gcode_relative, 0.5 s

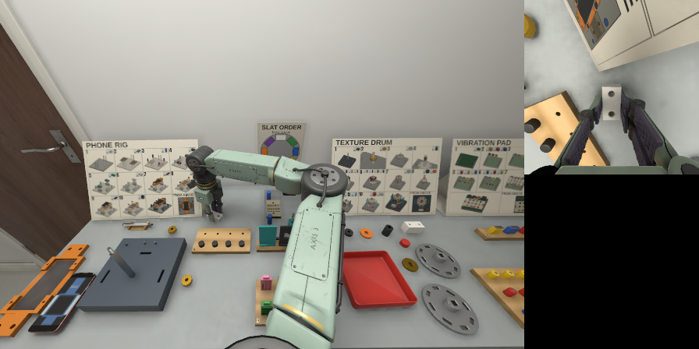R 720 185 22, 0 0 -100, 92 -38 1, 27. Base. Head 0 36. Camera 243 0 557, 81 0 -59, 0 -100 0

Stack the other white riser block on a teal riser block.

G91 G1 X-7.1 Y-28.2 Z32.3 A0.2 B0.2 C1.7 S18.1
